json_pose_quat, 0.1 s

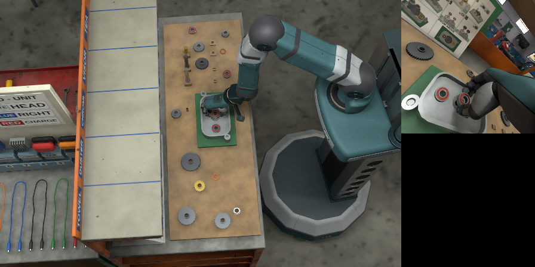R 474 -146 73, 0 0 -100, 93 -36 0, 29, tips 15 23 124, 24 66 126, 6 67 125. Camera 603 628 1827, -3 -37 -93, -98 19 -4
{"arm": {"position": [0.474, -0.146, 0.073], "rotation": [0.001, -0.825, -0.565, 0.002], "gripper": 0.029, "thumb": [0.015, 0.023, 0.124], "index": [0.024, 0.066, 0.126], "middle": [0.006, 0.067, 0.125]}}

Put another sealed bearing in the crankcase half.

{"arm": {"position": [0.474, -0.146, 0.070], "rotation": [0.000, -0.826, -0.564, 0.003], "gripper": 0.013, "thumb": [0.015, 0.031, 0.123], "index": [0.024, 0.063, 0.125], "middle": [0.006, 0.063, 0.124]}}
